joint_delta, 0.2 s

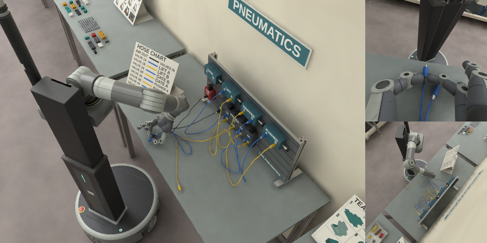R joints 93 80 44 107 146 -93 139, 188 -254 26, -55 41 -72, 48 87 13, 6, tips 0 -18 158, 30 96 176, 0 12 161, -30 95 176. Torso joints 952. Base. Camera -719 -960 1515, 57 31 -76, 46 -89 -2

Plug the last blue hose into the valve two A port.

R524497491546456519509494t500511494i500500500m500482489r500499500
